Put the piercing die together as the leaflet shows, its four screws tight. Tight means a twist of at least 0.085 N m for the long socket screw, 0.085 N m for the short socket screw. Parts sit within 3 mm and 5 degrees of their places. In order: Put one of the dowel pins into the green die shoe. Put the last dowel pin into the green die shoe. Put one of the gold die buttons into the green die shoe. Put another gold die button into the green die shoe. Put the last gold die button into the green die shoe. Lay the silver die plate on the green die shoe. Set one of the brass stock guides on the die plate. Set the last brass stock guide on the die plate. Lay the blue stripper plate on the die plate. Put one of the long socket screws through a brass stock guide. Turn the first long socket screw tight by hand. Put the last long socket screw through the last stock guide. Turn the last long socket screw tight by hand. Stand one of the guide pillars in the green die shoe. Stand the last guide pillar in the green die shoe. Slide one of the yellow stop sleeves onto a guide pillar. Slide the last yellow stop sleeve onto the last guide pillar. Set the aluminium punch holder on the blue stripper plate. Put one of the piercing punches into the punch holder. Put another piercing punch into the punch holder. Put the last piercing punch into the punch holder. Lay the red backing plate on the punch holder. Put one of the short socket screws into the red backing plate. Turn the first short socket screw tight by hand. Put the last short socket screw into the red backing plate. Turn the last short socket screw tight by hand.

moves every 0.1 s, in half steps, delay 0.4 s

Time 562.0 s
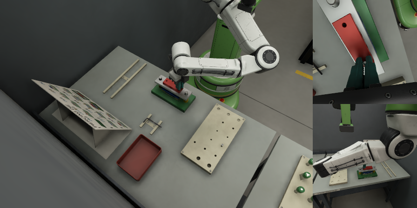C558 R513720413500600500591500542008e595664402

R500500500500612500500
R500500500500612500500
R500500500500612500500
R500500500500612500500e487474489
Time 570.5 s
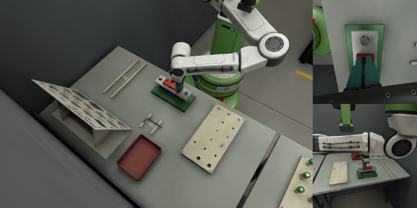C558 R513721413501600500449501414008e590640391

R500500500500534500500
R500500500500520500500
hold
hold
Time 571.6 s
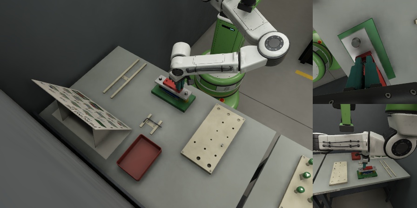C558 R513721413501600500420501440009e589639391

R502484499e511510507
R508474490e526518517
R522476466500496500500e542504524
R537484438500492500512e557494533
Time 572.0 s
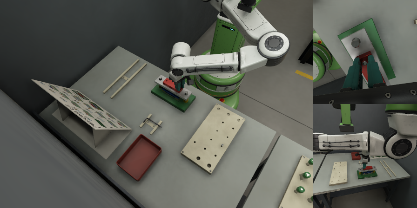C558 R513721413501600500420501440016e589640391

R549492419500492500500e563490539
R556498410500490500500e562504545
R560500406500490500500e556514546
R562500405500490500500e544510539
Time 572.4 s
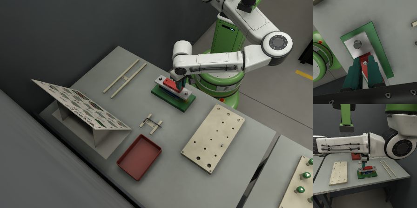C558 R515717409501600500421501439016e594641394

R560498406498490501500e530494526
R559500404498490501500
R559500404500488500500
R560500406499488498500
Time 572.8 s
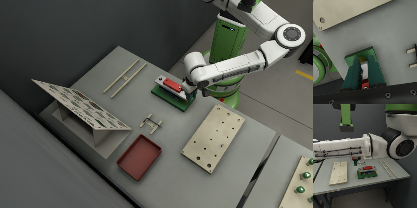C558 R529716388500600501426501433026e609642405

R558498407497490499500
R558502407498490501500e493496492
R555518413498490501500e489502490
R547536423497492499500
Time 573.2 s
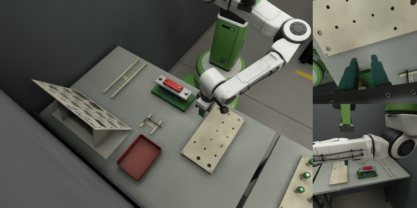C558 R542716368500600501432501427028e612641407

R534560447
R518574468500498500500
R508564486
R501542495
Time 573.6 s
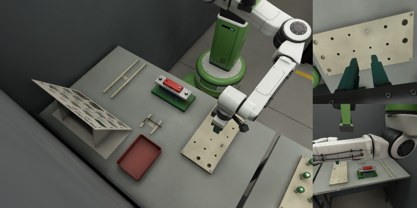C558 R553717350500600500436500423028e611641406

R500520500
hold
hold
R498500501
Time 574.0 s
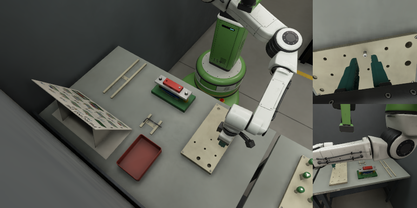C558 R558730342500600501438500421028e607649404

hold
hold
R500512500
R500524500
R500526500
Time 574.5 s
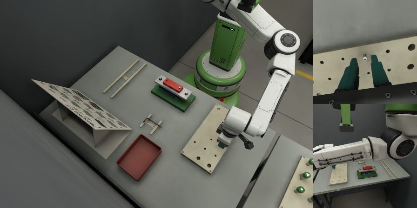C558 R558733342500600500438500421028e606650405

R500520500
R501512502
hold
hold
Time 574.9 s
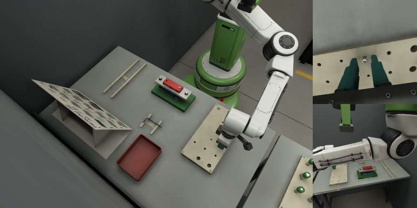C558 R558737342500600500438500421028e605653405

R500498500499500498472
hold
R500500500500500500500
R500500500
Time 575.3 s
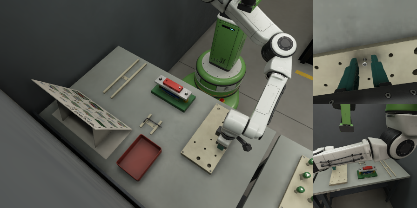C558 R558739342500600500438500421028e605654405

hold
hold
R500496500
R500480500e506482499
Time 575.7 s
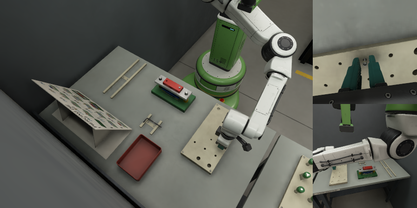C558 R558739342500600500438500421010e605654405

R498458501e511470498
R498430504e517460501
R493410511e520452502
R484404524e525444506
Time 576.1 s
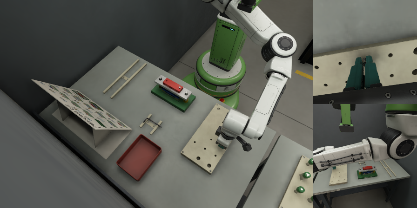C558 R558738342500600500438500421009e605653405

R472410538
R458436558
R445464575
R439488585e504494502
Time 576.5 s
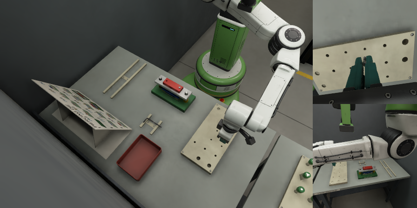C558 R557722344500600499438500421009e608645405

R438496591e499496498
R434500593e490502492
R432500592
R432500592
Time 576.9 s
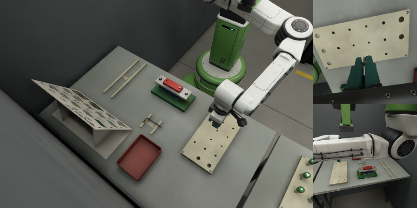C558 R547710357500600499438500421009e612638406

R433500591
R434500593
R433500591e452516466
R433500591e444516461
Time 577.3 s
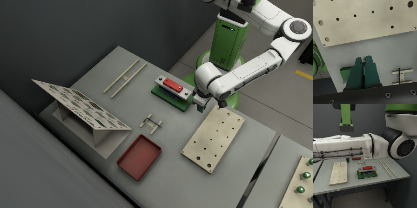C558 R533710377500600499438500421009e610638405

R433500591
R436500592
R435500590
R438504584
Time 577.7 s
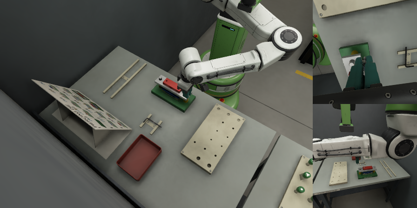C558 R517711399500600500438500421009e599643397

R446508574
R464514552
R480518528
R493512511
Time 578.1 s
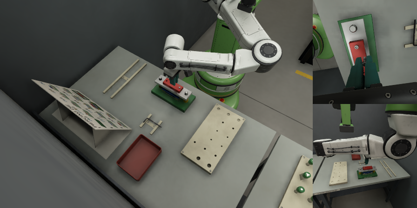C558 R504711416500600500438500421009e585648390

hold
R500500500
hold
hold
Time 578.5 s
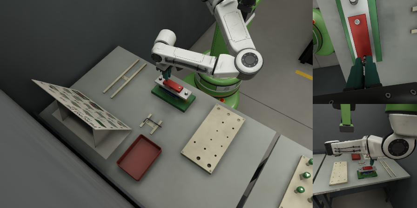C558 R498714425500600500438500421009e571654387

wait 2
R502500499
R501504497
R500506500
R500506500
R500506500
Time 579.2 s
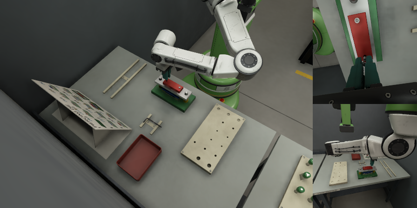C558 R497714425500600500438500421009e571654387

R500506500
R500506500
R500508500
R500508500
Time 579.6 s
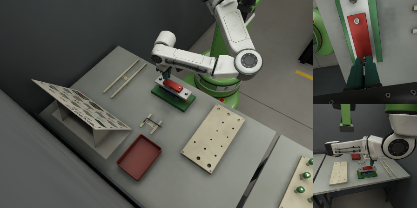C558 R498716425500600500438500421009e571655387

R501508502
R501508502
R500508500
R500508500
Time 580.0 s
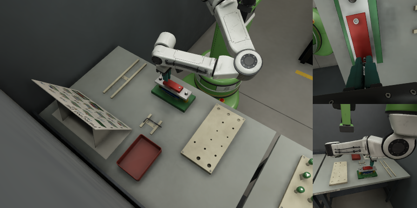C558 R498717425500600500438500421009e571656388

R500508500
R500508500
R500506500
hold
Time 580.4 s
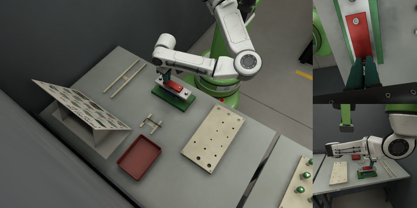C558 R498719425500600500438500421009e571657388

hold
R500500500498544501500
R500500500500588500500
R500500500500606500500
